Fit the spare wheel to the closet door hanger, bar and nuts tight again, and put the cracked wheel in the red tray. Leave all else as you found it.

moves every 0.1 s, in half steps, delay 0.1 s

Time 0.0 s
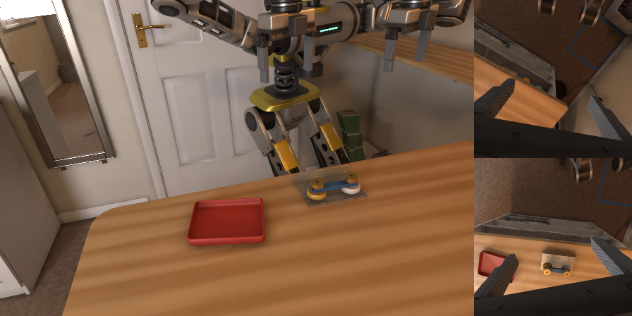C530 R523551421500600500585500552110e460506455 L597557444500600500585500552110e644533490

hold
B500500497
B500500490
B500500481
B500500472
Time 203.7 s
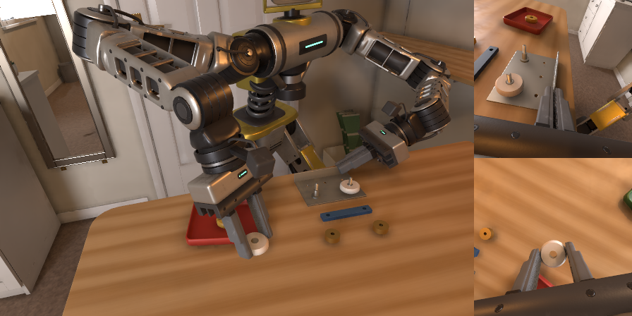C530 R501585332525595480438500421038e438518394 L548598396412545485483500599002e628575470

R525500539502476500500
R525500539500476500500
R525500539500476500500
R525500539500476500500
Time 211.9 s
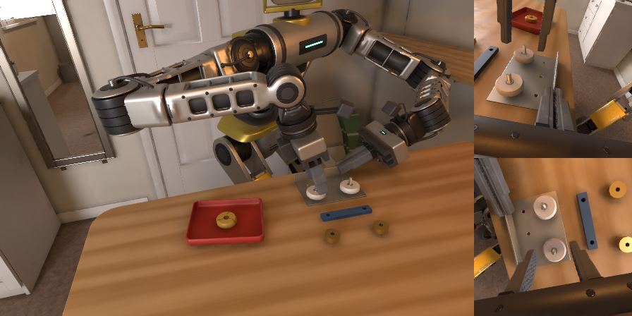C530 R532593378529595505517500401050e444547380 L548598396412545485483500599002e628575470

hold
hold
hold
R500498500500500500480
R500494500500500502500
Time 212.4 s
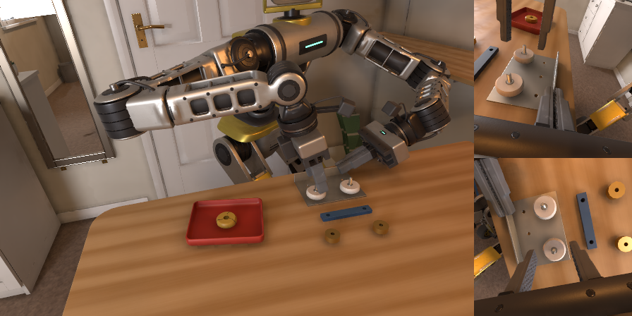C530 R532593378529596505517500401050e445548379 L548598397412545485483500599002e628575470

R500490498500500504500
R500488496498500506500
R502492490498500510500
R508496486498500512500
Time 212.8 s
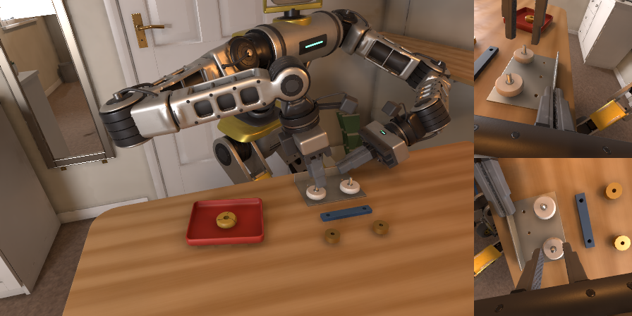C530 R532591377526596505517500401030e448553378 L548598397412545485483500599002e628575470

R514500482498500514500
R517502478498500514500
R521504477498500514500e553518477
R521504477498500514500e547500477
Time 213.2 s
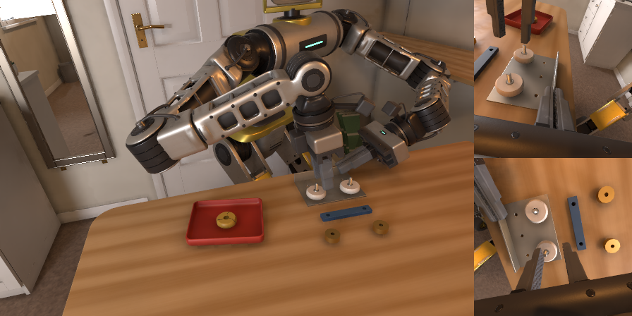C530 R535590373516599503517501401030e459564373 L548598397412545485483500599002e628575470

R521504477498500512500e541496481
R519506475498500510500e534494485
R517510474498500510500e528490487
R517514476498500510500e522492489
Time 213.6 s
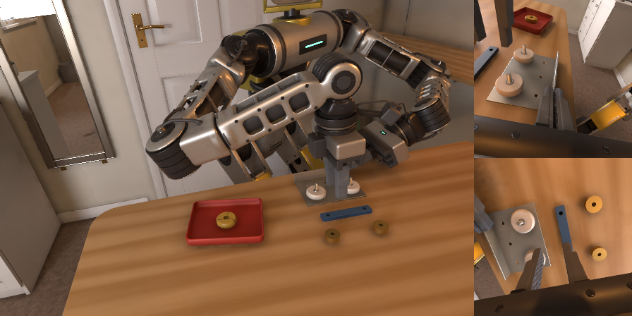C530 R540591368507600502517501401030e469563368 L548598396412545485483500599002e628575470

R513520480498500506500e516490492
R508526486498500504500e506490496
R504528490e502490498
R502526496e498494500
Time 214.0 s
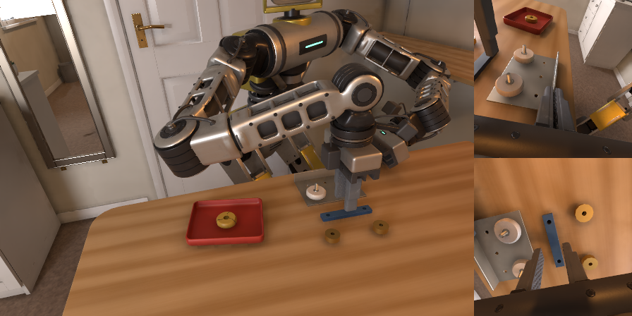C530 R542597363501600501517501401030e472561366 L548598396412545485483500599002e628575470

R500522498500500500500
R500518500
R502512500
R500506500
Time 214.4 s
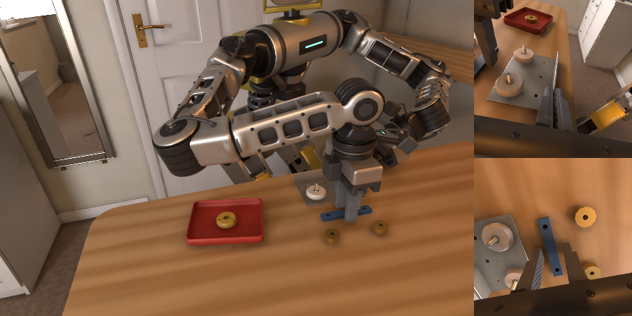C530 R543601363500600501517501401030e472561367 L548598396412545485483500599002e628575470

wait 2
R500500500
hold
R500500500500500500470
R502500502
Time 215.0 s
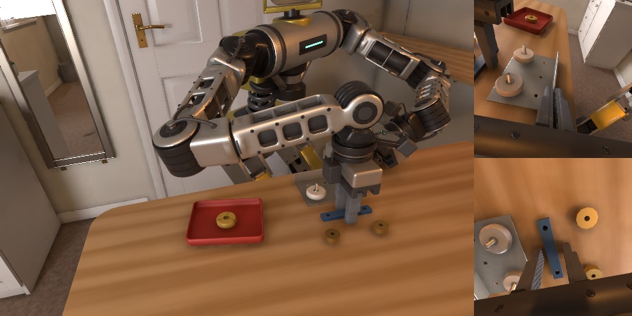C530 R543602363500600501517501401030e472561367 L548598397412545485483500599002e628575469

hold
R502500502
hold
hold
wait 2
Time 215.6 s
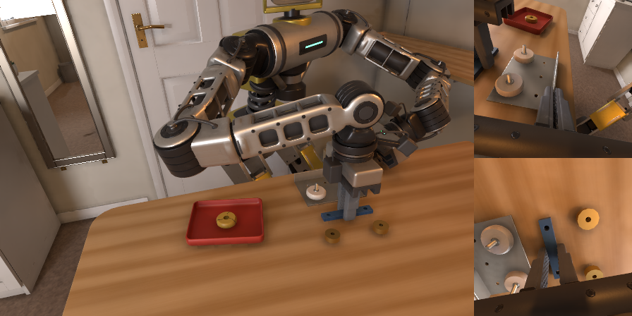C530 R543602363500600501517501401015e472561367 L548598397412545485483500599002e628575469

R500498500
R500496500
R500490500
R500486500
R500482502
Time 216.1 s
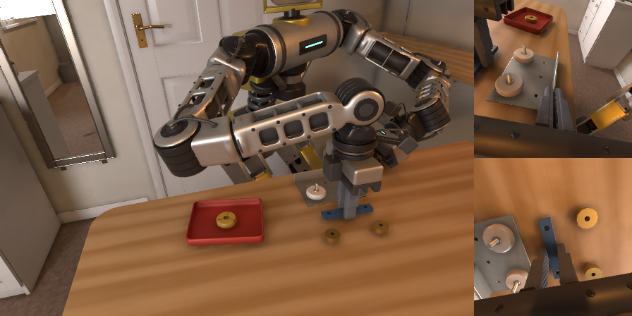C530 R543600363500600501517500401015e472561366 L548598396412545485483500599002e628575470

R500480504
R500476506498500502500
R500474508e504482494
R498476514500500500500e498478496
